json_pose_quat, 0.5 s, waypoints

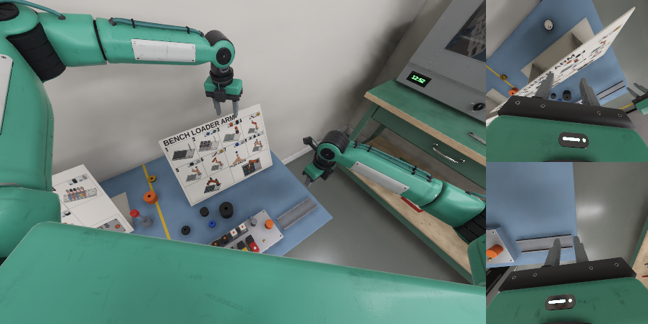R 511 -206 111, 0 0 -100, 68 -73 0, 26. L 636 137 306, 4 -3 -100, -12 -99 3, 53. Base. Camera 129 9 716, 58 8 -81, 14 -99 0
{"right": {"position": [0.511, -0.206, 0.111], "rotation": [0.000, -0.930, -0.367, 0.000], "gripper": 0.026}, "left": {"position": [0.636, 0.137, 0.306], "rotation": [0.015, 0.998, -0.061, 0.022], "gripper": 0.053}, "base": [0.000, 0.000, 0.000]}

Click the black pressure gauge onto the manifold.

{"right": {"rotation": [0.001, -0.931, -0.366, 0.001]}, "left": {"position": [0.728, 0.200, 0.256], "rotation": [0.031, 0.948, -0.310, 0.070]}}
